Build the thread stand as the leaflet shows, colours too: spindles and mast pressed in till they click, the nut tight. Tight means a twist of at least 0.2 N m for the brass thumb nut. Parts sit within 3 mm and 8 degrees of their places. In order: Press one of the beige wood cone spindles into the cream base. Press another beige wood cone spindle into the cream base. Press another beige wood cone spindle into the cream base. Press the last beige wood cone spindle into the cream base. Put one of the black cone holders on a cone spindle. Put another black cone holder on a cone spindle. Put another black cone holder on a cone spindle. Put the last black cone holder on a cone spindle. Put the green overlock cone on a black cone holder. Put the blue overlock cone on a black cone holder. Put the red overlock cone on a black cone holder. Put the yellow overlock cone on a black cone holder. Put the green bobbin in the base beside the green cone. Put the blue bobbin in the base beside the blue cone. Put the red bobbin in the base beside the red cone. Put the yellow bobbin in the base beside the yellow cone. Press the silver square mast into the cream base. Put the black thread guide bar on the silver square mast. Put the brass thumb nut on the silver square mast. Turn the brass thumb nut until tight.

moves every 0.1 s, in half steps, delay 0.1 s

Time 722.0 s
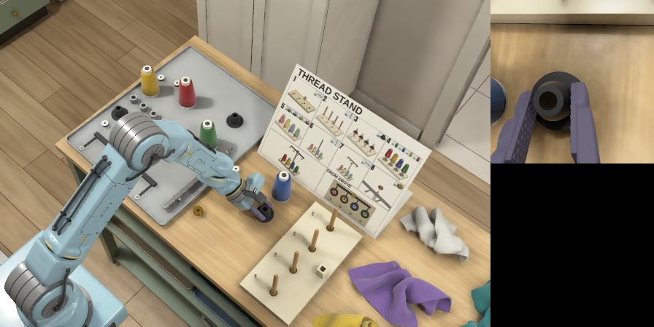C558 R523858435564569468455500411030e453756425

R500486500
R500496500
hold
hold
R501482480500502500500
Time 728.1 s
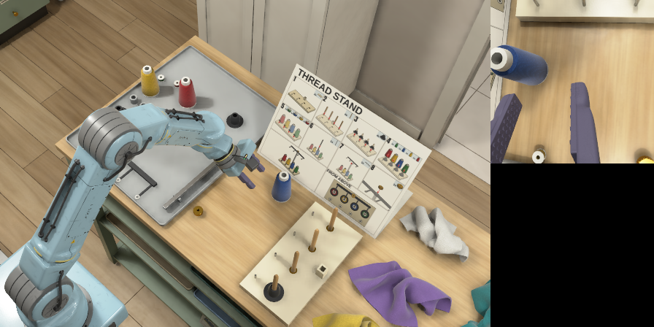C558 R515833447560574470456500410046e442741416

R483512606502488502500
R483512606502488502500
R483510608501488504500
R485510606501488504500
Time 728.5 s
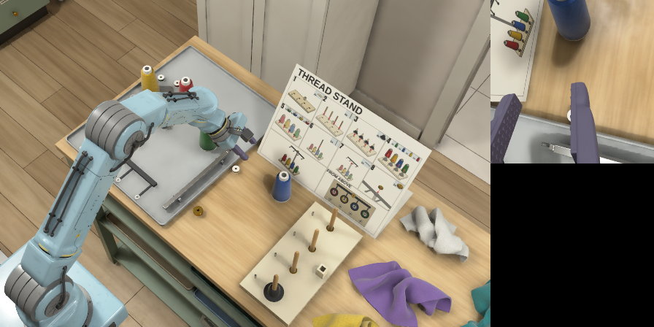C558 R511836470561576476464500407046e442748426

R483512606502488502500
R481512606502488502500
R483516606500488502500
R484526602500488502500
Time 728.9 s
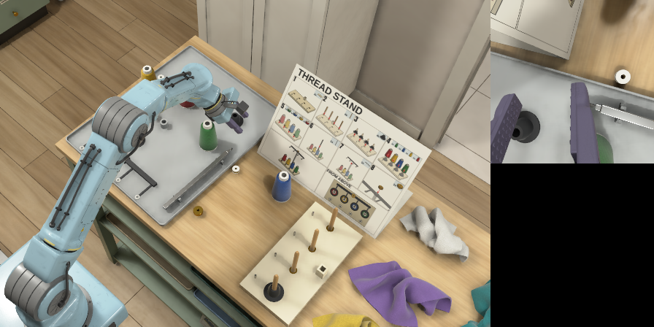C558 R507838494561578482472500404046e442759438

R483538594502490502500
R488546573502492502500
R492550552500494502500
R496544527
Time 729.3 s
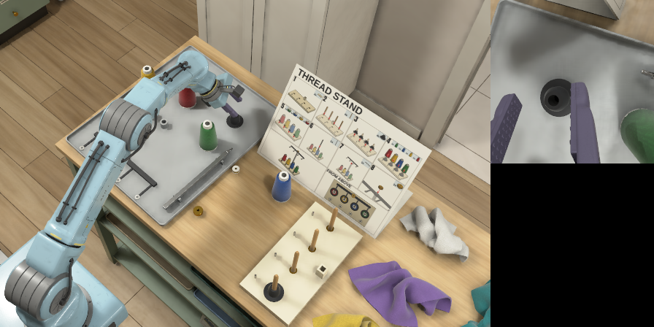C558 R503847512560579487479500402046e441775449

R499532506
R500516498
hold
R500500500
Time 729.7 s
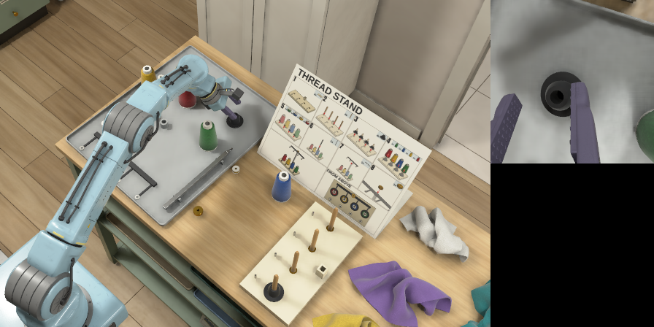C558 R503853514560579487480500402046e441781452

hold
R500502500
R500516500
R500532500500498500500
R502538502
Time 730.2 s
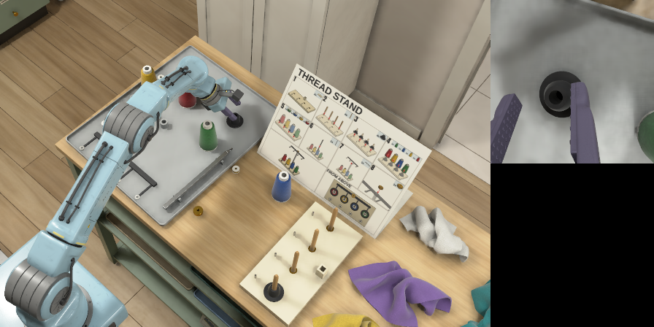C558 R503855515560579487480500402046e441782452

R502532502
R501524504
R499518504
R500510502
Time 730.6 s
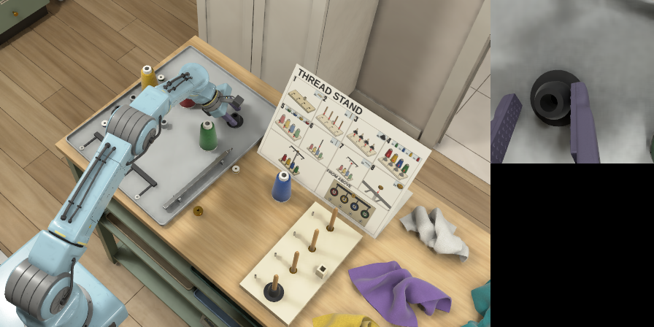C558 R503862515560579488480500402046e442786454

hold
R500500500
hold
R500500500500500500460
R500500500500500500460
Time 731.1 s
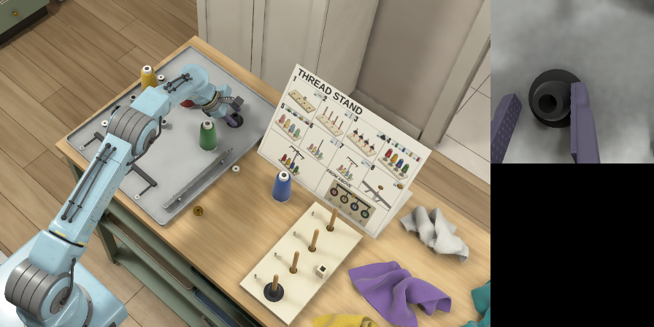C558 R503862515560579488481500402046e442787454

R500500500500500500460
R500500500500500500461
hold
hold
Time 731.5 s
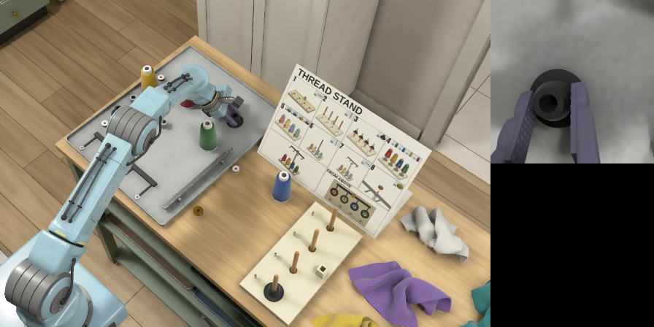C558 R503863515560579488481500402030e442787454

R500496500
R498480500
R498464500
R500464500
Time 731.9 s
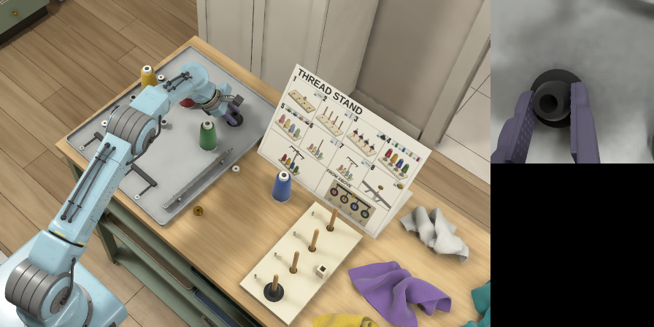C558 R503860515560579488481500402030e442786454

R500476500e505488491
R500488500
hold
hold
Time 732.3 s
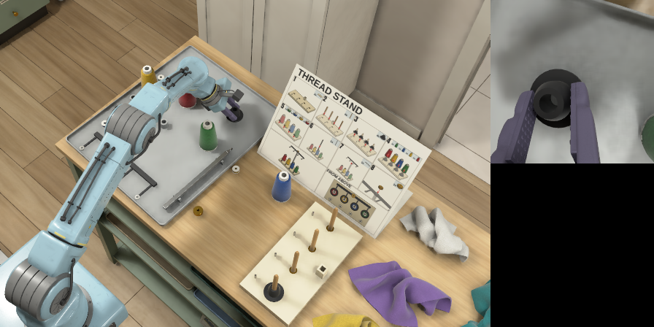C558 R503855515560579488481500402030e442783452

hold
R504478485500502500500
R509454468500504500500
R517440445500508500500
R523442427500510500500
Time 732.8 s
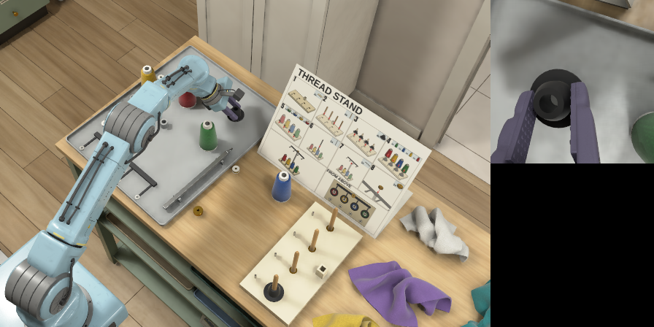C558 R504850512560579487479500402030e442778450

R528450412500512500500
R527464404500512500500
R529478402500512500500
R530482398500514500500
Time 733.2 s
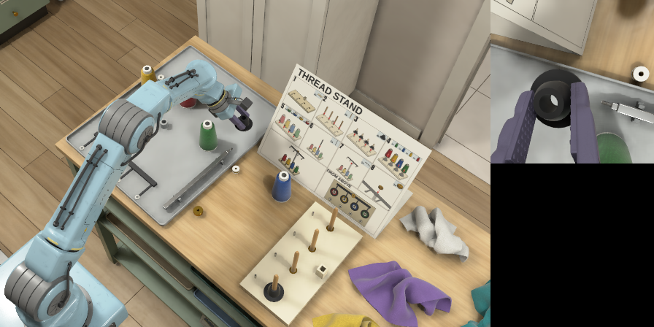C558 R510840494559579483471500404030e444763439

R530484398500514502500
R530484400500512502500
R530484400498512500500
R530484398498514500500
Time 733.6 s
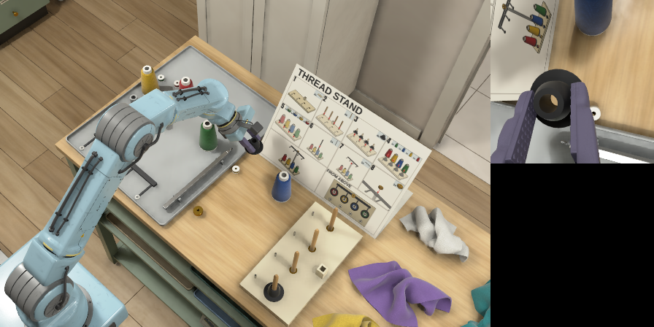C558 R516836471557579477462500407030e446752427

R530484400500514500500e513468445
R532482398500512500500
R532484400500512500500
R530486400500512500500
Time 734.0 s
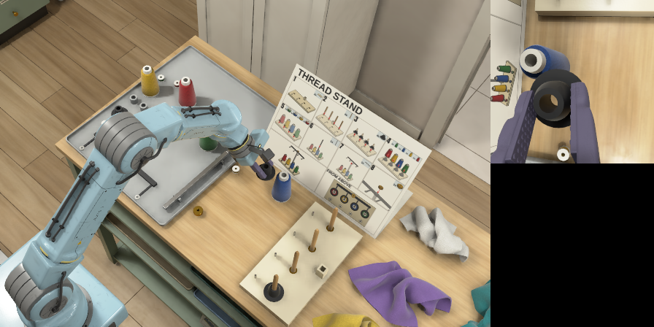C558 R523832449554579471453500412030e449745415

R530486400500512500500
R530484396500514500500
R528484400500514500500
R528486398500512500500
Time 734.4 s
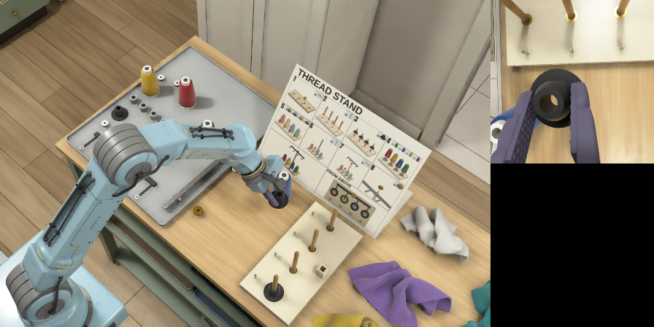C558 R530829426552579466445500417030e450740405

R530486398500512500500
R529488402500512500500
R526492413500512500500
R519498430500508500500
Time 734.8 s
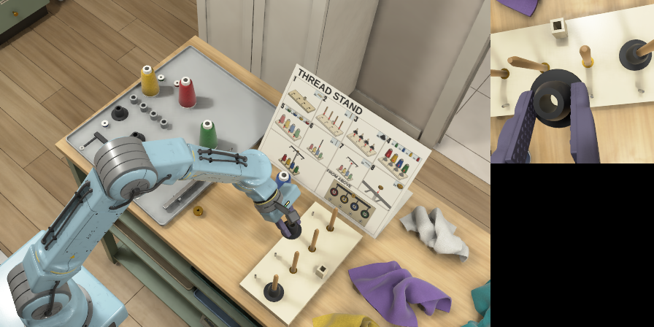C558 R537826404548579462437500422030e452738396

R512508460500504500500
R504518485
R500514500
hold
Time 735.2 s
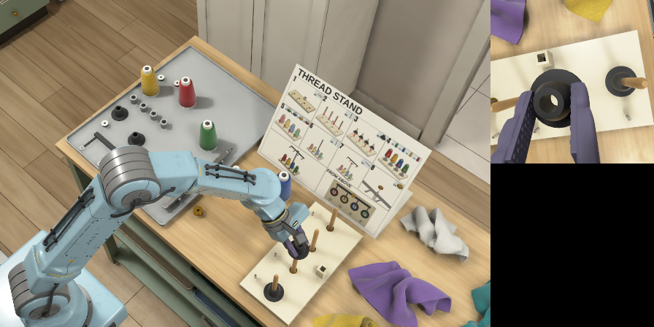C558 R540827394546579460434500425030e454738392

R500500500
hold
R500502500
R500512500
R500524500
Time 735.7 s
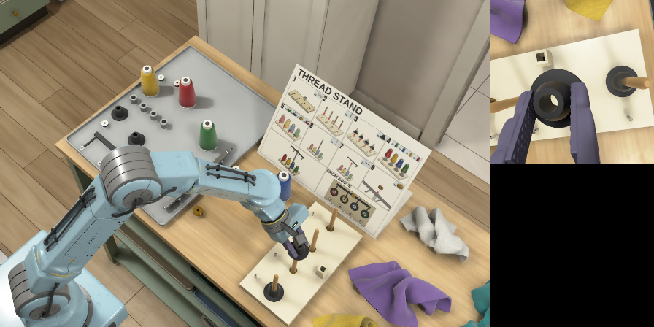C558 R540828394546579460434500425030e455739393

R500530500
R500534500
R500548502
R502564502
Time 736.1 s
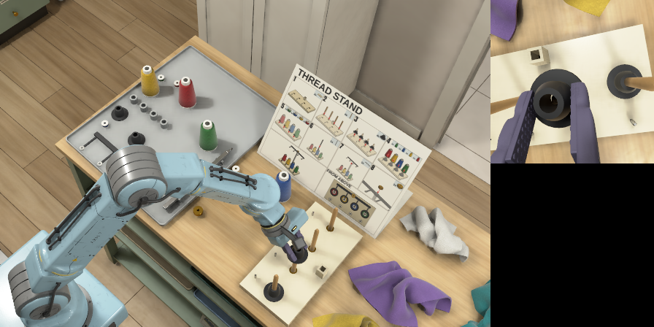C558 R540834394546579460434500425030e457741394

R502568500
R500570498e529536518
R500566500
R502558500
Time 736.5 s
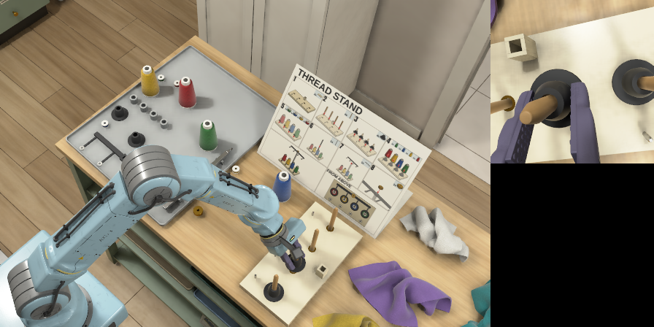C558 R540849394546579460434500425030e463748399

R502540500
R502526500
hold
R502504500
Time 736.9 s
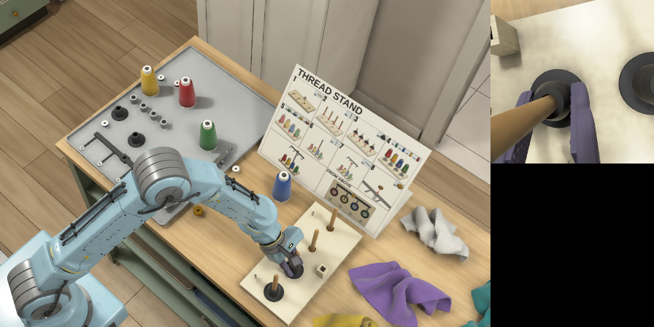C558 R540859394546579460434500425030e467754402

hold
hold
R502502500500500500516
hold
hold
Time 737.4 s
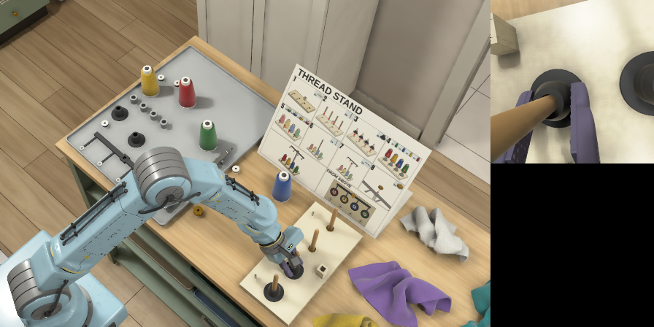C558 R540859394546579460434500425032e467754402

hold
R500486498
R497462496
R495434497
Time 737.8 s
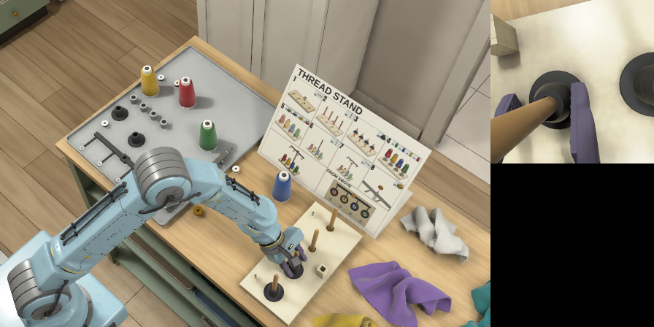C558 R540858394546579460434500425046e467754402

R496410499
R489402508
R477406522
R458430541
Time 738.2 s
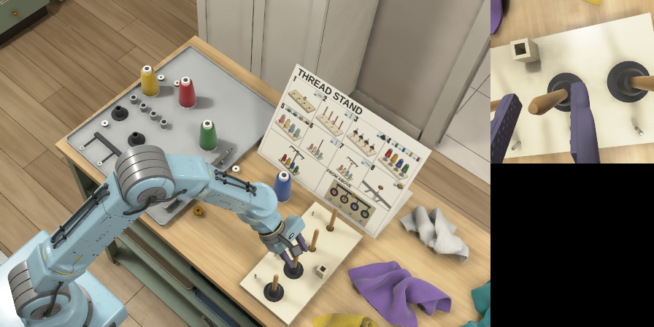C558 R538840394547579460434500425046e459743396

R439468559
R428498570
R425510573
R422514571
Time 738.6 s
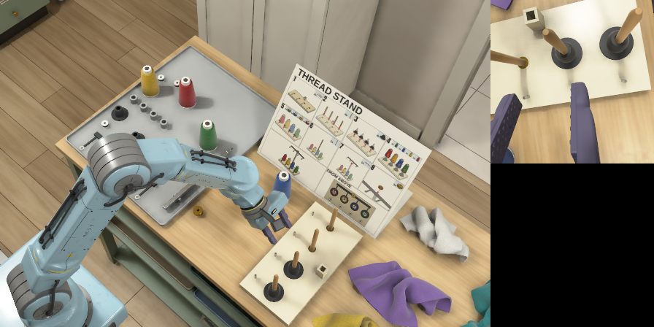C558 R526831406547579460434500425046e448736399

R422516571
R424514571
R424514571e479500530
R422514571
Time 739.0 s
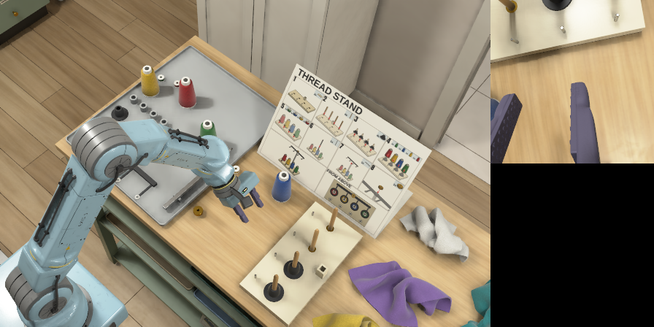C558 R509834422547579460434500425046e440735407

R424514571
R426514571
R425514573
R424514571
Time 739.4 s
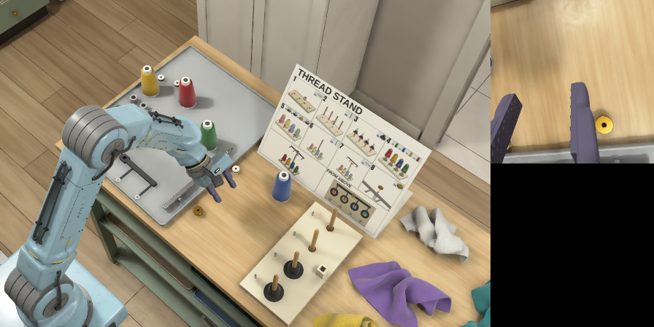C558 R492837437547579460434500425046e435736414

R424512571
R423512573
R425514573
R421516574
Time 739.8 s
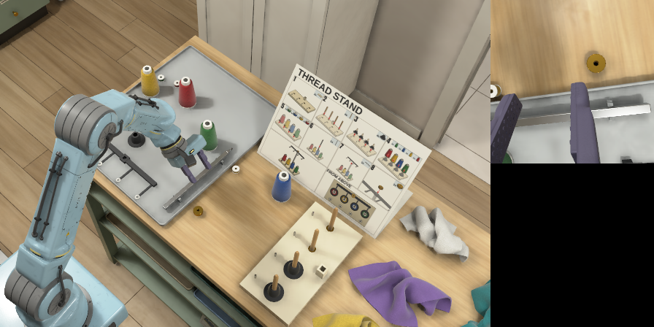C558 R475840453547579460434500425046e429739423

R422516571
R424514571
R423514573
R424512571
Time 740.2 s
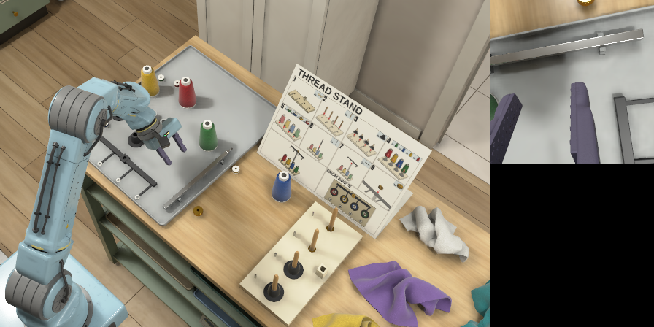C558 R458843469546579460434500425046e422744434

R426512571
R426514571
R424516571
R431516564e470542541
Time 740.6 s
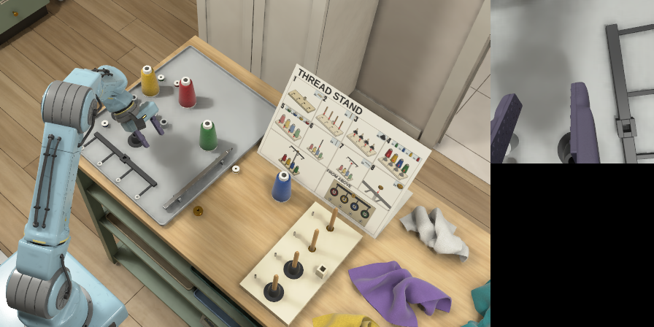C558 R441846485546579460434500425046e414752444

R444518552e477540534
R465520532
R484524513
R496520503
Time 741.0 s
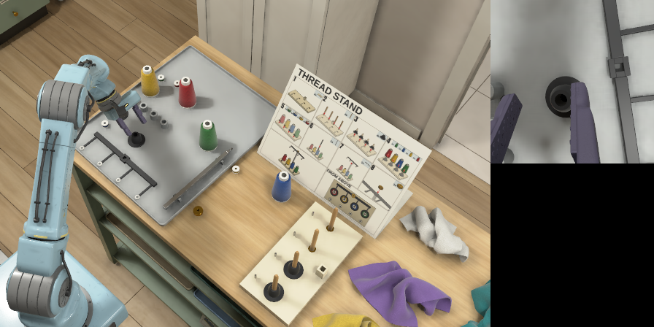C558 R428850496546579460434500425046e409760452

R502510500
hold
hold
hold
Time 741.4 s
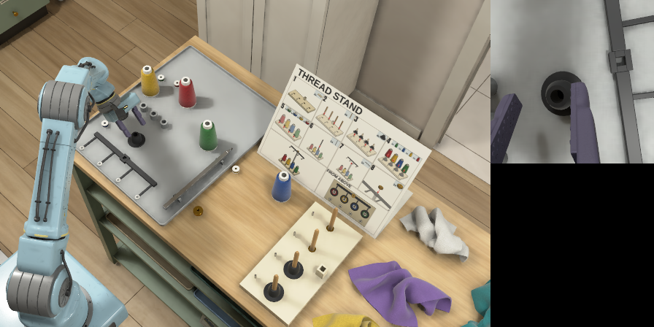C558 R428853497546579460434500425046e409762453

R500516500
R502534500
R502538502
R502532502
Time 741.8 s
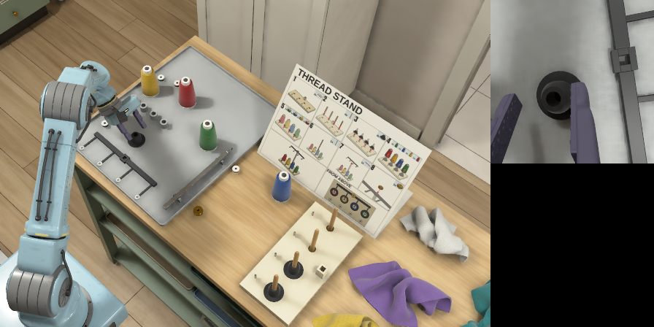C558 R428857497546579460434500425046e409764454

R502526502
R502518502
R502508502
hold
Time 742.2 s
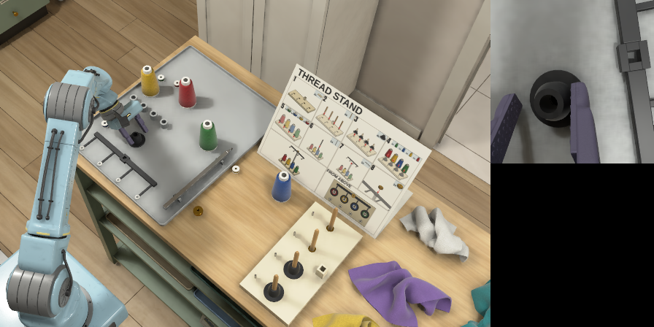C558 R429862497546579460434500425046e409768456

R500500500
hold
R500500500500500500460
R500500500500500500460
R500500500500500500460
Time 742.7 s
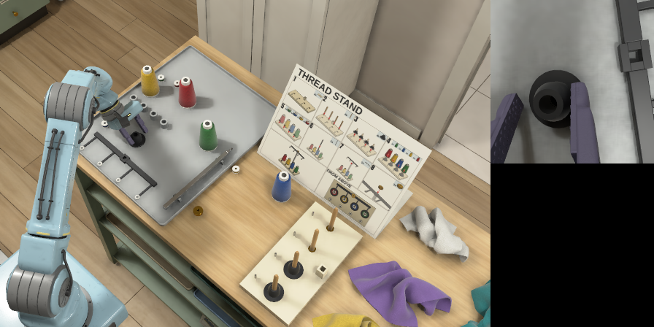C558 R429862497546579460434500425041e410768456

R500500500500500500465
hold
hold
R500496500
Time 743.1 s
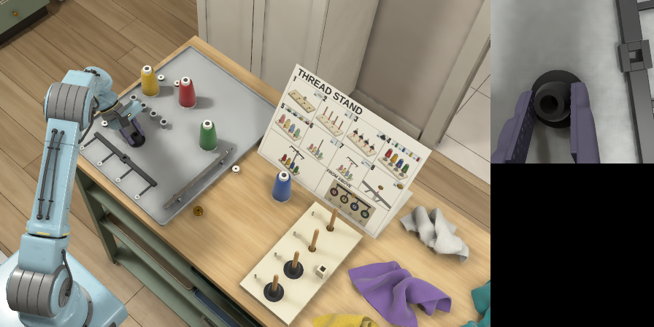C558 R429862497546579460434500425030e410768456

R500480500
R500466500
R498466500
R498474500
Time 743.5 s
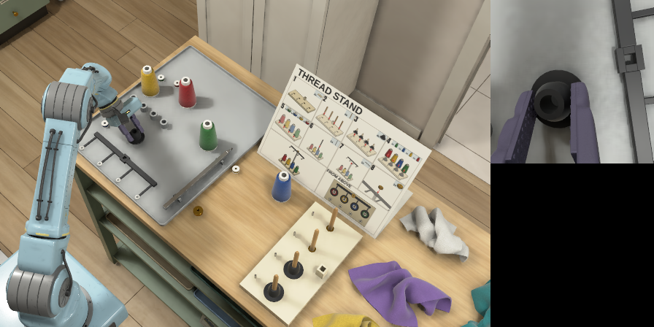C558 R429857497546579460434500425030e409766455

R500488500
R502496500
hold
hold
R518490489
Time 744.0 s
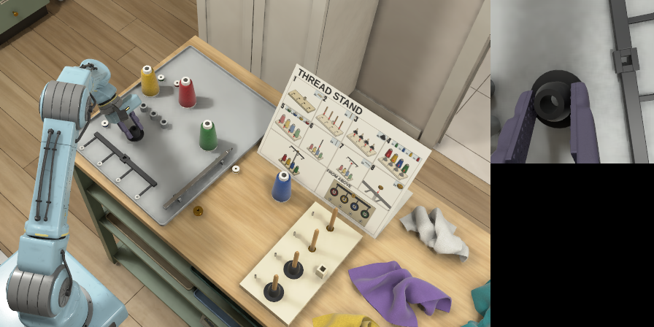C558 R429855497546579460434500425030e409764454

R543480477
R569476462
R584478456
R591480451
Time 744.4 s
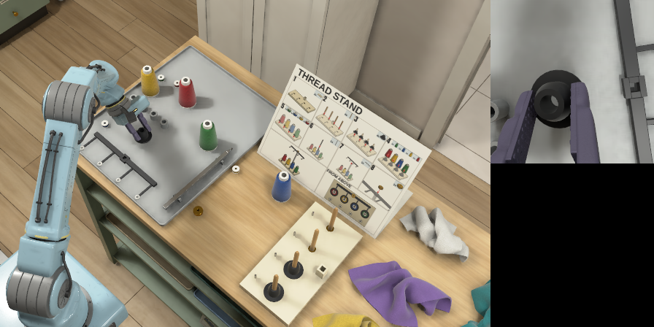C558 R438851492546579460434500425030e413759450

R591480451
R595478450
R593480450e548478462
R593480450
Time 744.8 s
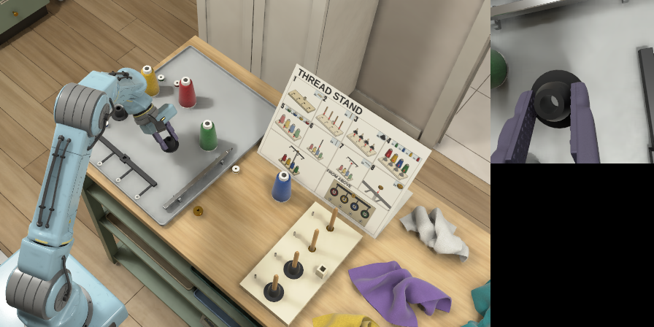C558 R458847482546579460434500425030e423753442

R593480450
R589478451
R591478449
R593480450
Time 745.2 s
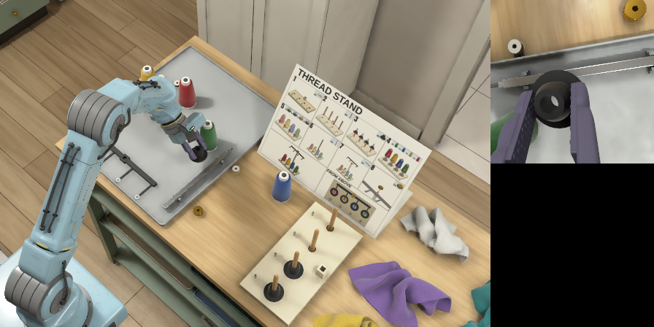C558 R479842471546579460434500425030e432749434

R594480452
R593480450
R593480450
R593478448
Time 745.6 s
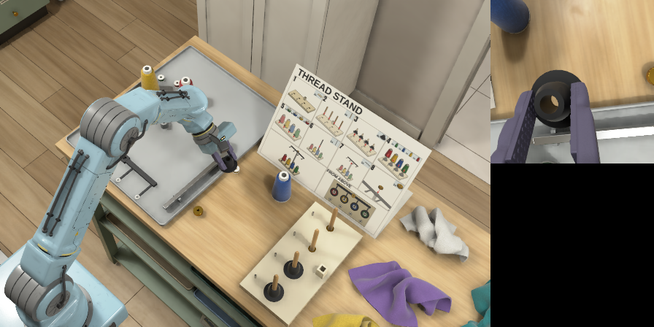C558 R499838460546579460434500425030e440747427

R593478448
R593478446
R593480448
R593480450
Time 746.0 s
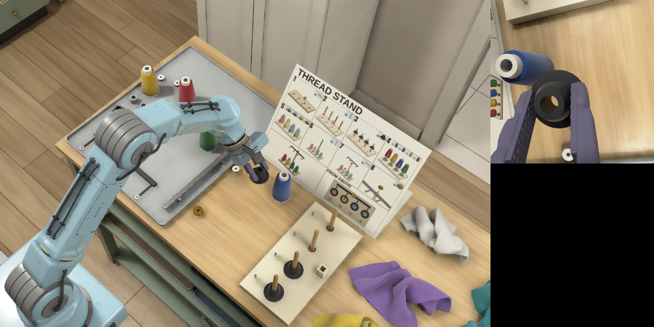C558 R520833448546579460434500425030e449748420

R591480449e547518468
R593480448
R593480448
R593482450
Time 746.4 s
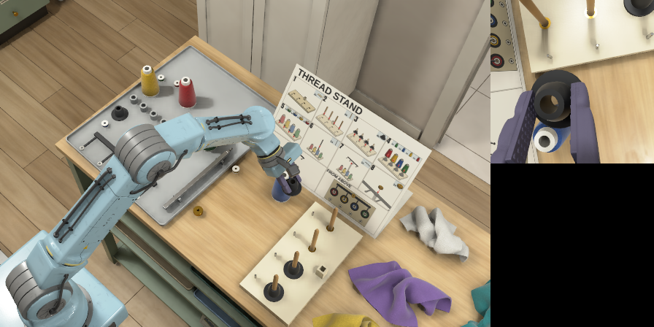C558 R541829437546579460434500425030e459752413

R590484453
R578488459
R563494465
R539508479
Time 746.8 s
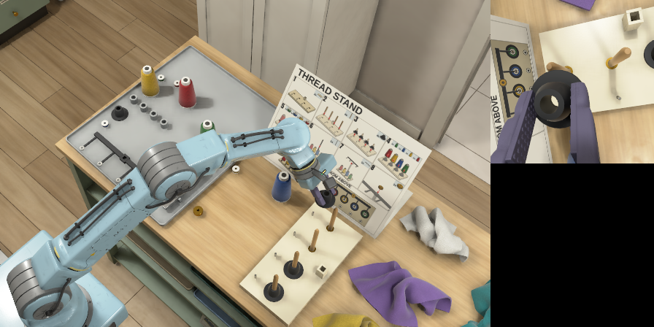C558 R560825427546579460434500425030e469760408

R517520493
R504516499
hold
R498500500
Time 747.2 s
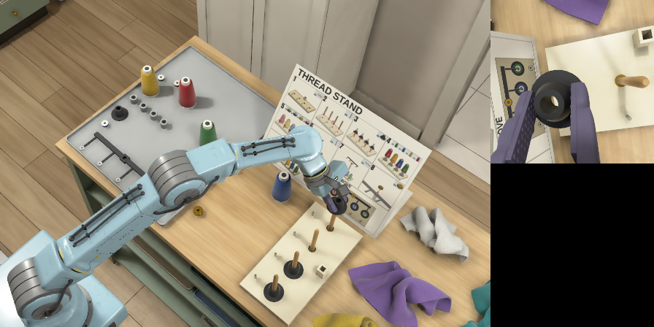C558 R566828424546579460434500425030e473765408

hold
hold
hold
R502512500
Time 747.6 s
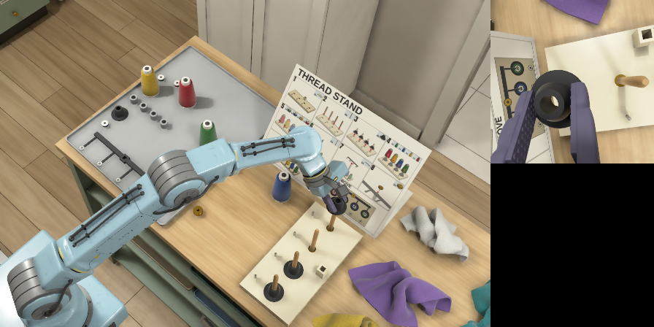C558 R566828424546579460434500425030e473765408

R502526500
R502532500
R502534500
R502546500
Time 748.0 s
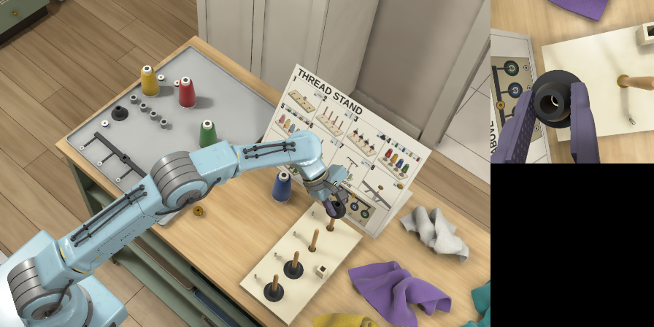C558 R566833424546579460434500425030e474767408

R502562500
R500568502
R500568500
R500564500
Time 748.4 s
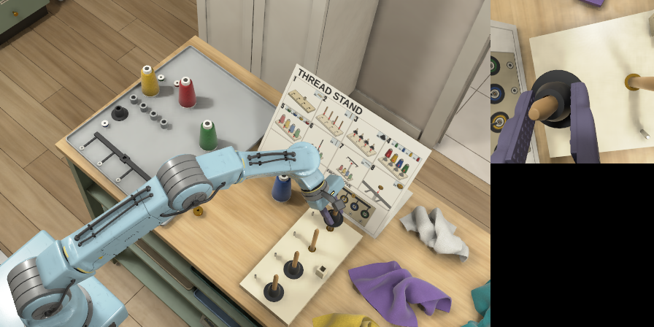C558 R566847424546579460434500425030e476772410

R498558500
R498542502
R500526502
R500512500
